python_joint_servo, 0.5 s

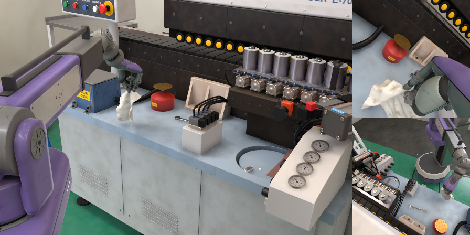R joints -77 91 184 -29 -64 50, 284 727 186, 3 1 -100, 83 56 3, 0, tips 16 45 119, 24 57 122, 6 54 122, -8 28 64, -17 31 57. Torso joints 491. Camera 297 -590 669, 11 90 -41, 99 -11 2
arm.servo_j([-1.352, 1.591, 0.184, -0.506, -1.119, 0.876])
arm.gripper.move(0.000)
arm.move_thumb(0.016, 0.045, 0.119)
arm.move_index(0.024, 0.057, 0.122)
arm.move_middle(0.006, 0.054, 0.122)
arm.move_ring(-0.008, 0.028, 0.064)
arm.move_little(-0.017, 0.031, 0.057)
torso.move(0.491)

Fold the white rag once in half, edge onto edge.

arm.move_thumb(0.017, 0.055, 0.115)
arm.move_index(0.022, 0.048, 0.119)
arm.move_middle(0.005, 0.048, 0.119)
arm.move_ring(-0.008, 0.028, 0.063)
arm.move_little(-0.016, 0.030, 0.058)
